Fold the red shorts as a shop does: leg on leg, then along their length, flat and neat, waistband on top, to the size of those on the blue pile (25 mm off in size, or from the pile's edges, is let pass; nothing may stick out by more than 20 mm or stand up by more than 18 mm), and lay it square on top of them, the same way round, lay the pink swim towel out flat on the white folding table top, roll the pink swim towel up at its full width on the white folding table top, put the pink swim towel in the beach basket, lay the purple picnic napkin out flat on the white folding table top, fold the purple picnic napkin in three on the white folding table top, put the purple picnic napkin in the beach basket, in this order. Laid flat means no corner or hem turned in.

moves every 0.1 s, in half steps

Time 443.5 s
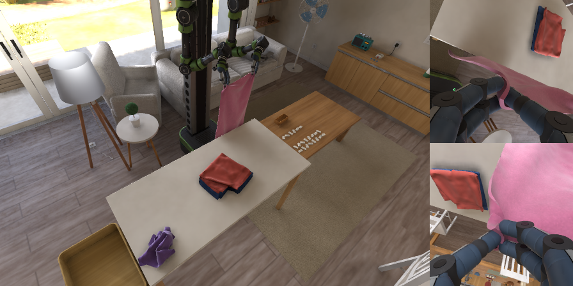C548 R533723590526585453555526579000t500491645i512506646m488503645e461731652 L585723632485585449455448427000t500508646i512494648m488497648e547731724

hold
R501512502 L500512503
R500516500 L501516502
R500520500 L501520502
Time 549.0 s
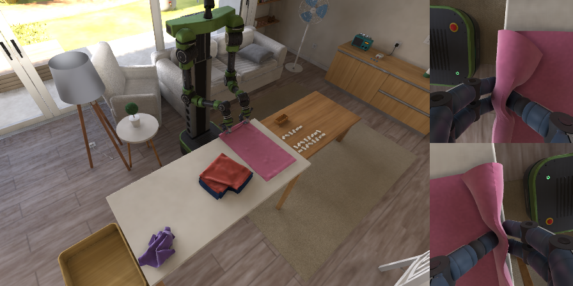C548 R543829580496600506443493582003t500489643i512509645m488510645e467789639 L581829610496600506560507420000t500507643i512490645m488490645e555789705

R508500491508500507500 L509502493508500507500
R511498489512500509500 L513500487512500509500
R513498487513500510500 L514500486513500510500
R514498486513500510500t500508497 L514498486513500510500
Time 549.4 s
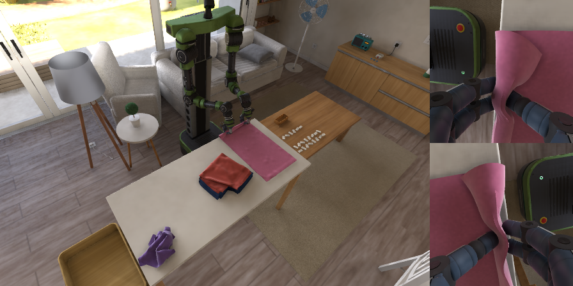C548 R544829578492599512443485581003t500489643i512509645m488510645e472789636 L582829608491599511560515421000t500507643i512490645m488490645e556788700

R513498487514500512500 L513498487513500510500
R513502487513500510500 L513500487513500510500
R514504486515500509500t500508497 L516504488513500510500
R514506486513500510500m500493498 L514506486513500510500
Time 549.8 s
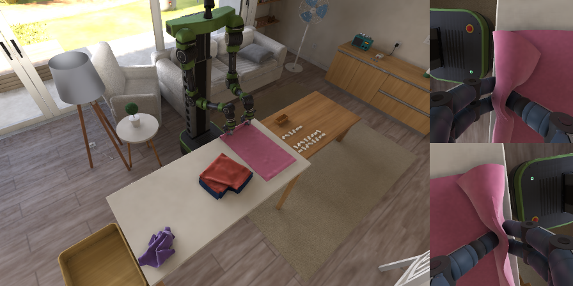C548 R546828576487597520444476580003t500490643i512509645m488510645e478788632 L584829606486597519559523423000t500507643i512490645m488490645e559787693

R514506486513500510500 L514508486513500510500
R514506486513500510500t500508497 L514508486513500510500
R513506487513500510500 L514508486513500510500
R511504489511500507500i500493498m500493497
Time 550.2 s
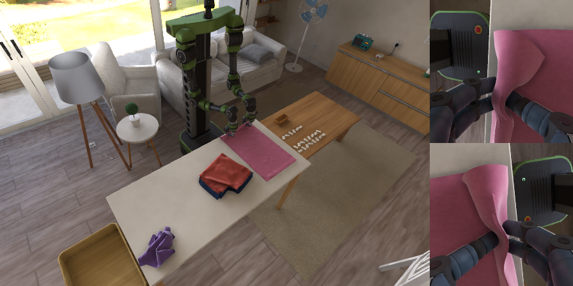C548 R547829574481595527446467578003t500490643i512510645m488510646e484787627 L585829604480595526557532425000t500507643i512490645m488490645e561786687

R508504494t500509497 L508504494
hold
Ri500492497 L503502500501500502500
Rt500509496m500492497
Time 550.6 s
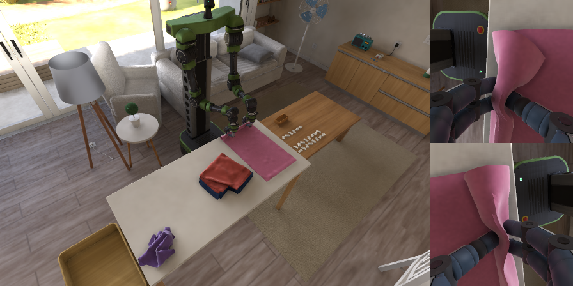C548 R548829574481594528446466577003t500490644i512510646m488510646e485786626 L585829604479594527557534425000t500507643i512490645m488490645e562785685

hold
hold
R505500496501500502500 L505500496501500502500
R506498495504500502500 L508498494504500505500
R509496493507500505500 L509496493507500505500
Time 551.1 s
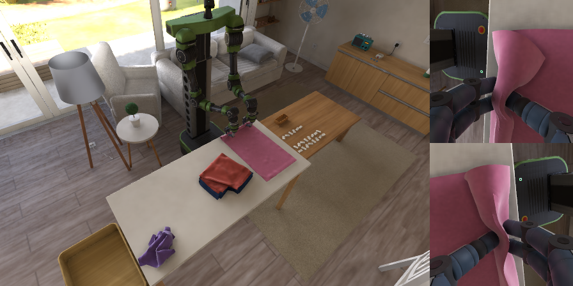C548 R548829574480594529446465577003t500490644i512510646m488510646e486786625 L586829604479594528557535425000t500507643i512490645m488490646e563785684

R511494491507500505500 L511496491507500505500
R511494491507500505500 L509494493507502505500
R510494490507500505500 L511494491507502505500
R511496489508500507500 L511496491508500507500
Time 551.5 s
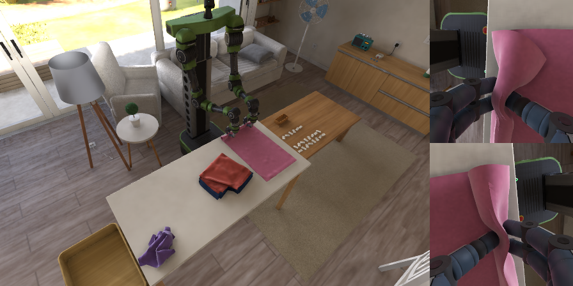C548 R549827572478592532447461575003t500490644i512510646m488510646e489785622 L587828602476592531555539426000t500507643i512490645m488490646e564784680

R513498487508500507500 L513500490508500507500
R514500486511500507500 L513500487509500508500
R514502486511500507500 L514502486511500507500
R513502484511500507500 L514502486511500507500
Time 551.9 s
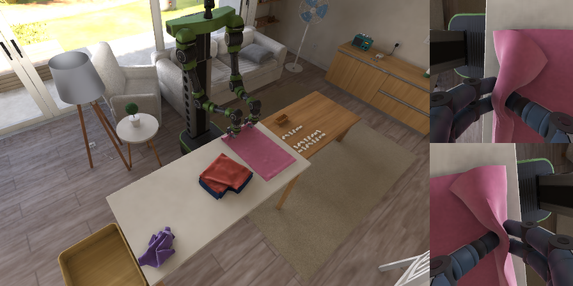C548 R551827570474589537449455573003t500490644i512510646m488510646e493783618 L588827601473589536554545428000t500507642i512490645m488490646e567782675

R512502486511500507500 L514502486511500507500
R513502487508500507500 L513504487508500507500
R511506489508500507500 L511506489508500507500
R513508490507500505500 L513508490507500505500
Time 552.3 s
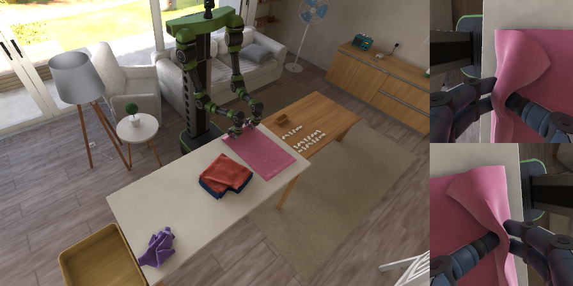C548 R552827568471586542451449571003t500490644i512510646m488511646e497781615 L590827599469586540552551431000t500507642i512489645m488489646e569779670

R511510491507500505500 L513508490507500505500
R511508489507500505500 L513508490507500505500
R510506490507500505500 L510508490507500505500
R507506492 L508506494
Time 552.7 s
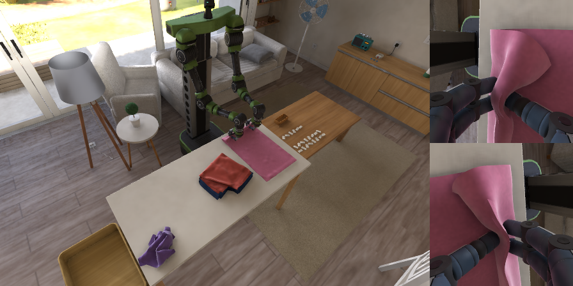C548 R554827567469584545452445569003t500491643i512510646m488511646e500779612 L591828597467584544550555433000t500507642i512489645m488489646e571777666

hold
R504504499
hold
hold
hold
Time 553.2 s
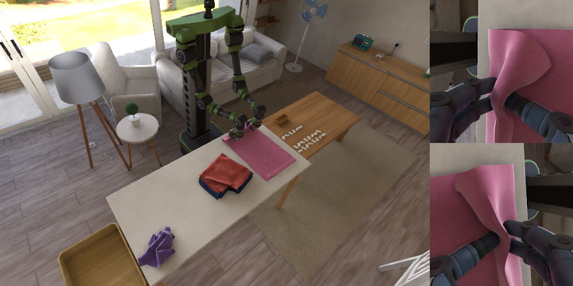C548 R554828566468583546452444568003t500491643i512510646m488511646e501778611 L591828597467583544550556434000t500506642i512489645m488489646e572776665

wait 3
L501504502
hold
hold
R498502504495500497500 L498502504495500497500
R495500509489500493500 L495500509489500493500
R491500515484500490500 L491498515484500490500
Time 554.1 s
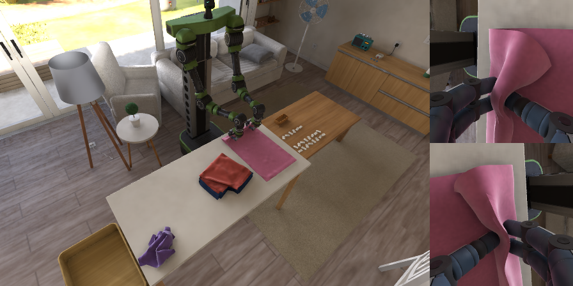C548 R553828567470585543451448570003t500490643i512510646m488511646e500779612 L591828597469585542551552432000t500506642i512489645m488489646e571778667

R490498516483500488500 L489496519483500488500
R488500517483500488500 L488498517483500488500
R488498517483500488500 L488500517483500488500
R490498516483500488500 L490500516483500488500
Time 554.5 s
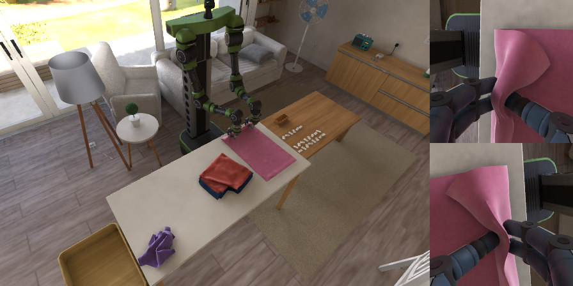C548 R551827570476591534448458574003t500490644i512510646m488510646e493783619 L589827600475591533555541427000t500507642i512489645m488489646e567782675

R490498516483500488500 L490500516483500488500
R491500517480500488500 L488502517482500486500
R489504519478500485500 L489504519479500483500
R488506520476500483500 L488506520476500483500
